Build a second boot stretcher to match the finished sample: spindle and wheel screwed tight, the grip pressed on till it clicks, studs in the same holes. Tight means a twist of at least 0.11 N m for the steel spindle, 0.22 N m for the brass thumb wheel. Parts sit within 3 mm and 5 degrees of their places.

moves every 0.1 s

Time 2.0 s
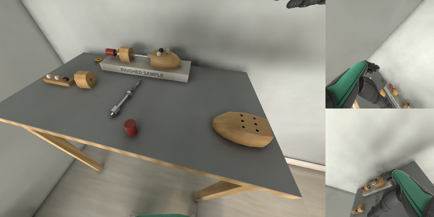C548 R541492307410526536542525587096t515488623i521606624m504606625r487607622l472604602e615546255 L384504275570514571571502430096t515512623i521394624m504394625r487393622l472396602e390579217 E499526

hold
R500498499 L500498499
R500494498e504491493 L500494498e501495499
R500488498e506483486 L500489498501500500500e502490498
R500482497501500500500e506478483 L500484497e504484496
R500480497e505476482 L500481498e504481495
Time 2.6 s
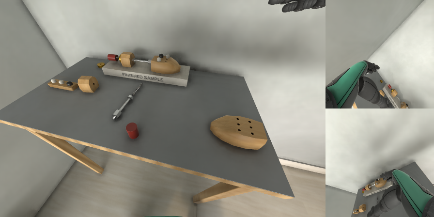C547 R541492308410526536542525587096t515488623i521606624m504606625r487607622l472604602e617546253 L384504276570513571571503430096t515512623i521394624m504394625r487393622l472396602e390581219 E499526

R500477498e504471483 L500477499e503476494
R500474499500500500500e504468484 L500474499e501474494
R500473500e503469487 L500474499e501474495
R500475500e502471488 L500475500e502475495
R500477500e501473488 L500477500e504477494
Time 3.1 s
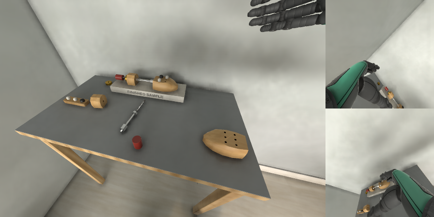C542 R541495316410526536542524588096t515488623i521606624m504606625r487607622l472604602e618546254 L384508284570513570571503429096t515512623i521394624m504394625r487393622l472396602e391584224 E499526

R500477500e501473488 L500477500e504476494
R500477500e501473488 L500477500e504477495
R500477500e501473489 L500477500e504477495
R500478500e501474490 L499478500e503477495
R500479500e501475490 L499479500e503478495
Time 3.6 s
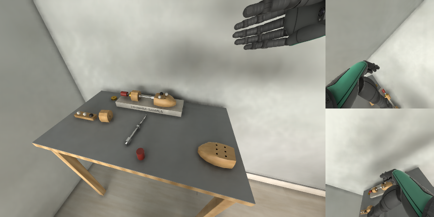C538 R541499323410526536542524588096t515488623i521606624m504606625r487607622l472604602e619548256 L384512291570513571571503429096t515512623i521394624m504394625r487393622l472396602e392587229 E499526

R500479500e500476491 L500479500e503478495
R500479500e500476491 L500479500e504478495
R500478500e500475492 L500478500e503477495
R500478500e500474493 L500478500e502477496
R500478500e500475493 L500479500e502478496
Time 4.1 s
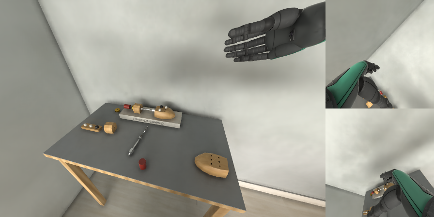C534 R541503330410526536542524587096t515488623i521606624m504606625r487607622l472604602e619550258 L384515298570513570571503429096t515512623i521394624m504394625r487393622l472396602e394590233 E499526

R500479501e500476494 L500479501e502478496
R501479501e500476494 L500478501e501477496
R500479501e500476495 L500478501e501477497
R500480500e500477495 L500479500e502478497
R500479500e499476496 L500479500e501478497
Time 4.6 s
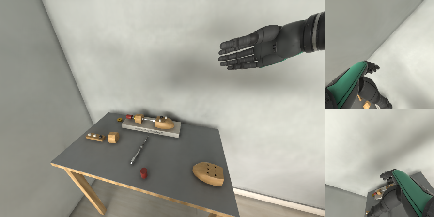C532 R541505336410526536542524587096t515488623i521606624m504606625r487607622l472604602e618550261 L384517304570513570571503429096t515512623i521394624m504394625r487393622l472396602e394591237 E499526

R500480501e500477496 L500480500e501479497
R500481501e500478496 L500482501e502480497
R500481501e500478496 L500481501e502479497
R500480501499500500500e500477496 L500480501e501478497
R500480500e500477496 L500480500499500500500e501478498
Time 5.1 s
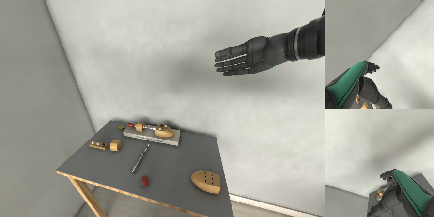C529 R541507340410526536542525587096t515488623i521606624m504606625r487607622l472604602e618551263 L384519308570513570571503429096t515512623i521394624m504394625r487393622l472396602e395592239 E499526

R500483500e501478494 L500483500e503480497
R500487501e502480492 L500486501e506483497
R500492501e502485494 L500491501e504489498
Re501492497 Le501495499
hold
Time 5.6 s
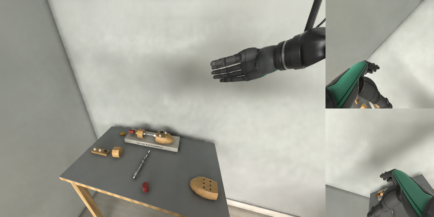C528 R540511343410526536542525587096t515488623i521606624m504606625r487607622l472604602e619551263 L384522311570514570571502429096t515512623i521394624m504394625r487393622l472396602e397594241 E499526

hold
R500498500
hold
hold
B501504495
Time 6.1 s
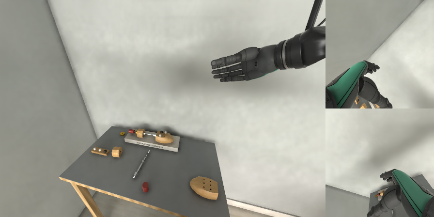C528 R540510343410526536542525587096t515488623i521606624m504606625r487607622l472604602e619551263 L384522311570514570571503429096t515512623i521394624m504394625r487393622l472396602e396594241 E499526

B505513484
L498500501 B510525469
B515536455
B520546442
B523553433
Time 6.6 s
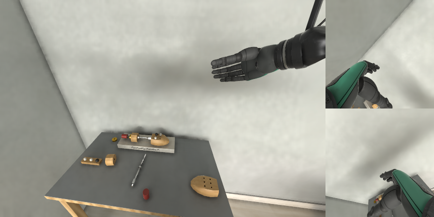C528 R541510343410526536542525587096t515488623i521606624m504606625r487607622l472604602e620551265 L384522311570514570571503429096t515512623i521394624m504394625r487393622l472396602e399594238 E499526

B525557427
B527559425
B527558425
B525555429
B521549437
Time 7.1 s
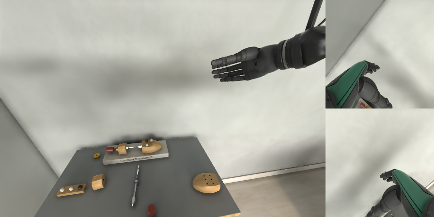C528 R540510343410526536542525587096t515488623i521606624m504606625r487607622l472604602e619551262 L384522311570514570571502429096t515512623i521394624m504394625r487393622l472396602e397594241 E499526

B517541448
B513531461
B508520476
hold
hold
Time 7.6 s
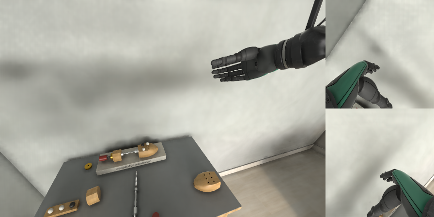C528 R540510343410527536542525587096t515488623i521606624m504606625r487607622l472604602e620551262 L384522311570514570571502429096t515512623i521394624m504394625r487393622l472396602e397594240 E499526

hold
hold
hold
hold
hold
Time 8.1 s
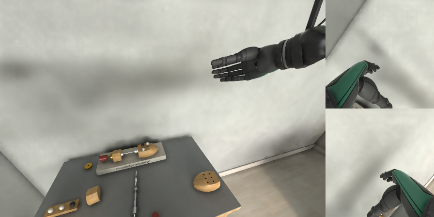C528 R540510343410526536542525587096t515488623i521606624m504606625r487607622l472604602e619551262 L384522311570514570571502429096t515512623i521394624m504394625r487393622l472396602e397594240 E499526

hold
hold
hold
hold
E500512
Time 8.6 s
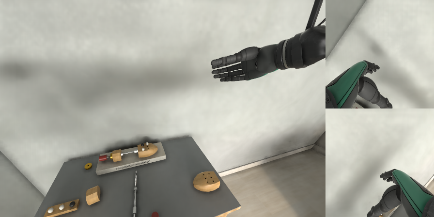C528 R540510343410526536542525587096t515488623i521606624m504606625r487607622l472604602e619551262 L384522311570514570571503429096t515512623i521394624m504394625r487393622l472396602e396594241 E499526

E501538
E502570
E502593
E502596
E502577
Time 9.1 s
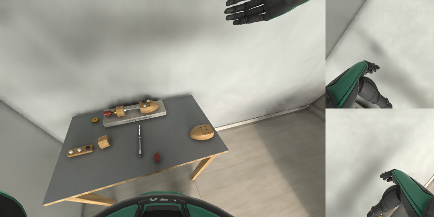C550 R541503347411526536543525587096t515488623i521606624m504606625r487607622l472604602e619543266 L385514316570514570570503429096t515512623i521394624m504394625r487393622l472396602e396586246 E500548

hold
hold
hold
hold
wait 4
Li498500500m500512501r500507501l500501500
